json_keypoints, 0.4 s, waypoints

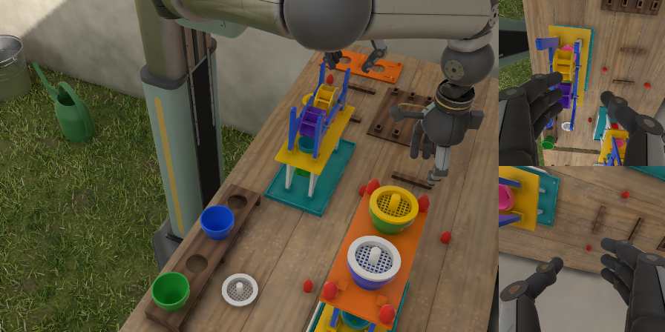R 546 -167 262, 0 0 -100, -34 94 0, 49, tips 0 -34 145, 23 33 147, 0 33 147, -23 33 147. L 329 0 328, -3 0 -100, 100 1 -3, 49, tips 0 34 145, 23 -33 147, 0 -33 147, -23 -33 147. Base. Camera 530 -895 943, -31 62 -72, 90 44 -1
{"right": {"points": [545.9, -167.1, 382.3, 557.9, -199.0, 262.2, 534.4, -134.2, 262.4], "thumb": [0.0, -34.0, 144.7], "index": [23.0, 32.5, 146.9], "middle": [0.0, 32.6, 146.7], "ring": [-23.0, 32.9, 146.8]}, "left": {"points": [333.0, 0.5, 448.0, 363.3, 0.9, 326.9, 294.3, 0.1, 329.3], "thumb": [0.0, 34.2, 144.8], "index": [23.0, -32.9, 146.8], "middle": [0.0, -32.6, 146.5], "ring": [-23.0, -32.7, 146.7]}, "base": [0.0, 0.0, 0.000]}

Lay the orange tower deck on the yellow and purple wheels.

{"right": {"points": [545.5, -167.0, 382.8, 557.7, -199.3, 262.8, 533.9, -133.8, 262.9], "thumb": [0.0, -34.3, 144.7], "index": [23.0, 32.7, 146.9], "middle": [0.0, 32.4, 146.6], "ring": [-23.0, 32.6, 146.8]}, "left": {"points": [407.2, 134.2, 450.7, 436.9, 135.9, 329.4, 367.5, 134.5, 332.2], "thumb": [0.0, 35.3, 144.9], "index": [23.0, -33.1, 146.8], "middle": [0.0, -32.4, 146.5], "ring": [-23.0, -32.6, 146.7]}, "base": [0.1, 0.0, 0.000]}
